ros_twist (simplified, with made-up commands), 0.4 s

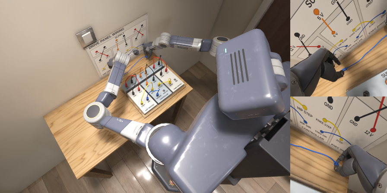R 656 -167 40, 0 15 -99, 100 -1 0, 1, tips 15 35 124, 16 58 126, 6 45 63, -10 43 56, -22 41 52. L 639 68 105, -3 2 -100, -100 5 3, 10, tips 15 -29 124, 15 -65 126, 6 -44 74, -10 -40 66, -21 -39 59. Base. Camera 32 314 957, 37 -26 -89, -63 -78 -3

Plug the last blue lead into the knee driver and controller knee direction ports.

right_twist: {linear: {x: 0.001, y: 0.016, z: 0.008}, angular: {x: 0.68, y: 0.01, z: 0.00}}
right_gripper: {position: 0.000}
right_thumb: {thumb_x: 0.000, thumb_y: 0.000, thumb_z: 0.000}
right_index: {index_x: 0.000, index_y: 0.000, index_z: 0.000}
right_middle: {middle_x: 0.000, middle_y: 0.000, middle_z: 0.000}
right_ring: {ring_x: 0.000, ring_y: 0.000, ring_z: 0.000}
right_little: {little_x: 0.000, little_y: 0.000, little_z: 0.000}
left_twist: {linear: {x: 0.039, y: 0.017, z: -0.107}, angular: {x: 0.65, y: -0.06, z: 0.06}}
left_gripper: {position: 0.010}
left_thumb: {thumb_x: 0.000, thumb_y: 0.000, thumb_z: 0.000}
left_index: {index_x: 0.000, index_y: 0.000, index_z: 0.000}
left_middle: {middle_x: 0.000, middle_y: 0.000, middle_z: 0.000}
left_ring: {ring_x: 0.000, ring_y: 0.000, ring_z: 0.000}
left_little: {little_x: 0.000, little_y: 0.000, little_z: 0.000}
cmd_vel: {linear: {x: 0.000, y: 0.000}, angular: {z: 0.000}}
